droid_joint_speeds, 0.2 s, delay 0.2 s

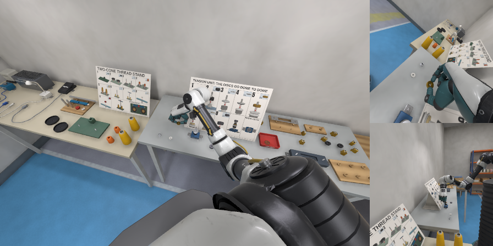R joints 19 23 97 50 -88 -39, 496 -279 91, -1 1 -100, 67 74 0, 8, tips 18 30 107, 18 61 108, 6 45 64, -10 42 58, -21 41 53. Torso joints 440. Base. Head -32 50. Camera 58 -45 688, 54 -34 -77, -53 -85 0

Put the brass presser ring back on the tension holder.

[-0.38, 0.62, 0.26, 0.58, 0.32, 0.14, 1.00, 0.000, 0.000, 0.000, 0.000, 0.000, 0.000, 0.000, 0.000, 0.000, 0.000, 0.000, 0.000, 0.000, 0.000, 0.000, 0.000, 0.000, 0.000, 0.00, 0.00, 0.00]
